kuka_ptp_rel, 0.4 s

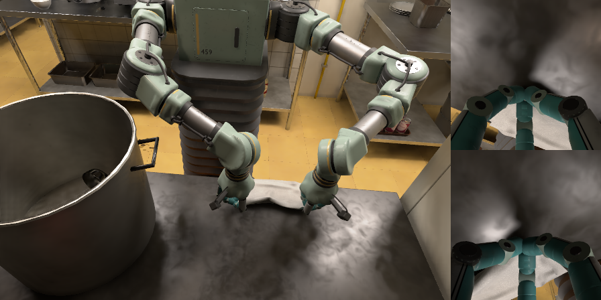R joints 91 -6 -116 67 -94 82 15, 486 86 32, -14 0 -99, -87 -48 12, 0, tips 0 -10 143, 6 -1 141, -3 4 141. L joints 86 47 -104 93 -116 94 -12, 486 296 36, -14 0 -99, 87 -48 -12, 0, tips 0 6 147, 7 -5 148, -7 -6 147. Torso joints 447. Camera 960 82 693, -72 -4 -70, -9 100 3

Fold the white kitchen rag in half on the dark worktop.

R: PTP_REL {A1 -1.59, A2 -2.18, A3 -1.37, A4 -8.44, A5 -2.10, A6 -2.46, A7 -3.36}
R: GRIP(22.3)
R: SET_thumb({thumb_x 0.0, thumb_y 1.5, thumb_z -1.2})
L: PTP_REL {A1 -1.64, A2 -3.25, A3 1.38, A4 -6.90, A5 -1.76, A6 -4.65, A7 -0.69}
L: GRIP(47.2)
